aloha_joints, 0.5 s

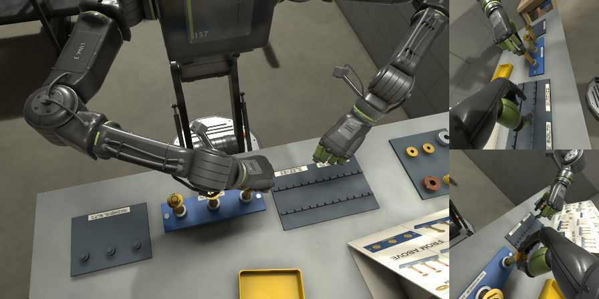R joints 87 28 -90 89 113 -62 -48, 457 -7 140, 0 -1 -100, -20 98 -1, 15, tips 15 30 125, 24 58 125, 6 63 125, -10 40 59, -21 40 54. L joints 98 68 -107 118 97 -44 -15, 420 204 125, 0 0 -100, -50 87 0, 19, tips 15 -23 124, 15 -71 125, 6 -43 74, -10 -40 65, -21 -39 60. Torso joints 444. Base. Camera 693 -129 786, -46 12 -88, 23 97 1
[1.705, 1.190, -1.872, 2.056, 1.688, -0.760, -0.263, 0.19, 0.015, -0.023, 0.124, 0.015, -0.071, 0.125, 0.006, -0.043, 0.074, -0.010, -0.040, 0.065, -0.021, -0.039, 0.060, 1.515, 0.487, -1.571, 1.545, 1.976, -1.082, -0.834, 0.16, 0.015, 0.030, 0.125, 0.024, 0.058, 0.125, 0.006, 0.063, 0.125, -0.010, 0.040, 0.059, -0.021, 0.040, 0.054, 0.444, 0.000, 0.000, 0.000]

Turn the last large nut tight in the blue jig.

[1.709, 1.190, -1.869, 2.056, 1.694, -0.765, -0.265, 0.20, 0.015, -0.023, 0.124, 0.015, -0.071, 0.125, 0.006, -0.044, 0.074, -0.010, -0.040, 0.065, -0.021, -0.039, 0.060, 1.877, 0.517, -2.033, 1.871, 1.523, -0.589, 0.351, 0.00, 0.016, 0.043, 0.121, 0.023, 0.054, 0.124, 0.006, 0.057, 0.123, -0.010, 0.041, 0.057, -0.022, 0.041, 0.051, 0.440, 0.000, 0.000, 0.000]
